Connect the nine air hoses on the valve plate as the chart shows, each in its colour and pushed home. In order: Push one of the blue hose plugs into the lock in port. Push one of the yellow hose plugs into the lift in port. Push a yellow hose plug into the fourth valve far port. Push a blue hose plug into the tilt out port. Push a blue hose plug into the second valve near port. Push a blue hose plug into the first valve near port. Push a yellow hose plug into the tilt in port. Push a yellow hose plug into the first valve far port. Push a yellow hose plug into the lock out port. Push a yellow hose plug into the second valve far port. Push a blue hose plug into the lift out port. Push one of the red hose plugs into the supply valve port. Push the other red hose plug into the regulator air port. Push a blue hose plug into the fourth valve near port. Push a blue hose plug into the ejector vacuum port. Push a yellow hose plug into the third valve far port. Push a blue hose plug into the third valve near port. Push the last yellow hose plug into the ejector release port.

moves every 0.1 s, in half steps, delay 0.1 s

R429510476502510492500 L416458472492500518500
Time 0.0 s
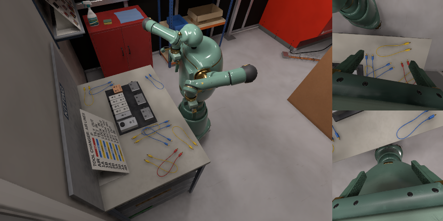C554 R521720519493600500472498596110e474669575 L545723422498600505526505404110e610657421

R400512455502506486500 L396492453493502492500
R442508498498514495500 L451508482
R469500519495530502500 L499508488501500498500
R467498546494544504460 L515502501501500498500
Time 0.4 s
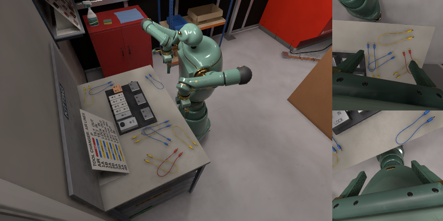C554 R504723512500600500478500598110e472671576 L530723414503600502526501403110e602654419

R443502568491554500460
R426508566490558497460 L490504506
R427506558492558498460 L496506498501500498500
R436504558493558501460 L505504498501500498500
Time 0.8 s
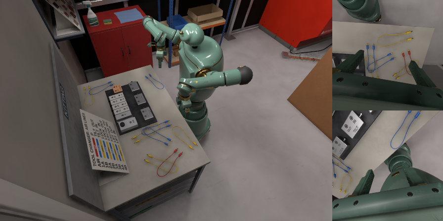C554 R492724525499600494518506598055e470676593 L531723415504600502526501403110e600654417

R437502563491560500488 L508502502501500498500
R431504565491562496500 L501502503502500496500
R430506562490562493500 L499504502
R434506559490562493500 L500504500
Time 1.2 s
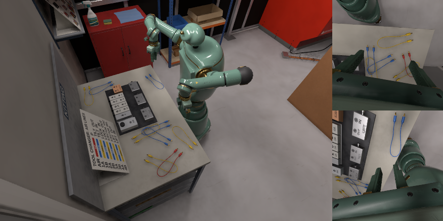C554 R476725540498599488563511577028e475684618 L532724416506600503525502403110e599654417

R436504560490562493500 L504504502499500497500
R436502560490562493500
R433504561489562490500 L502504501501500498500
R434504559490562489500 L500504500501500498500
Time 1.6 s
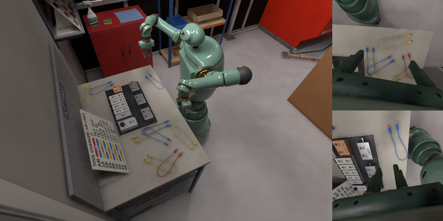C554 R462726553498598481591510541028e481691631 L532725416508600503525501403110e598654417

R434504559488560488500 L502504501501500498500
R436504560488560488500 L502502501501500498500
R436504560487560485500 L502502501501500498500
R435504557488560483500 L502504501502500496500
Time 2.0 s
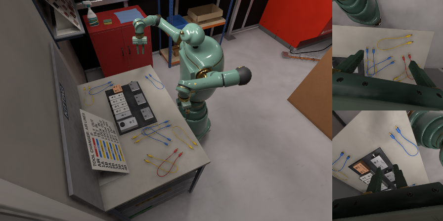C554 R450727564498597475600503503028e486695637 L533726416509600504525502403110e598654417

R435504557488560483500
R435504557486560482500 L500502500
R438502555486556482500 L502502501
R444502553488550483500 L502504501501500498500
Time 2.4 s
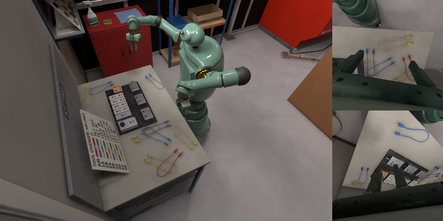C554 R436729576498594467591488461028e489699641 L533726416510599505525502403110e597653416

R454502540491538487500
R468502525495526491500 L500502500499500497500
R483500512497514496500 L502502501499500497500
R496498505498506499500 L504504502501500498500
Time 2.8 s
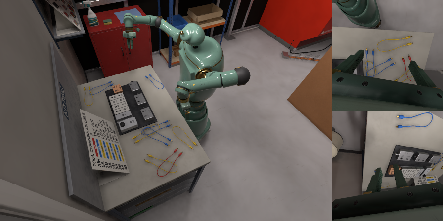C554 R428729584498592462577477440028e488700641 L533727416512599505526502403110e595653416

hold
L500504500501500498500
R500500500
hold
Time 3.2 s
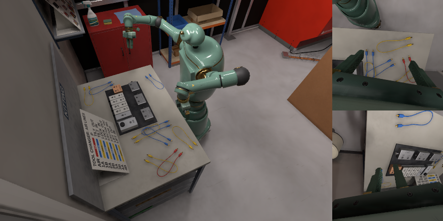C554 R427729584497592461576477439028e489700641 L533728416513599506526502403110e594653416

R500500500 L499500502
L499502502502500501500 B500500503
L499502502 B500500512
B500500523
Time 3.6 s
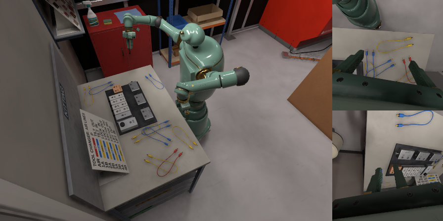C554 R427729583497592461577477440028e488700641 L533728416513599506526503404110e595653416

B500500535
B500500546
B500500556
B500500565
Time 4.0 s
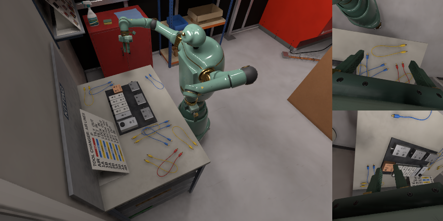C554 R422729566502592461583477449028e478700632 L546728413512599508537503407110e605653418

B500500572
B500500577
B500500580
B500500581
